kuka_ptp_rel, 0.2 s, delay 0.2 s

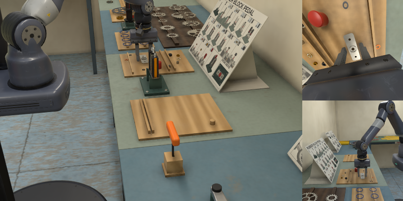R joints -32 52 81 0 47 123, 479 262 871, 0 0 -100, -100 1 0, 41. Torso joints 540. Base. Camera 295 -1205 1456, 13 87 -47, 99 -15 -2

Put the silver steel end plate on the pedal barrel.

PTP_REL {A1 -0.02, A2 0.01, A3 -0.06, A4 -0.03, A5 0.10, A6 0.05}
GRIP(33.9)
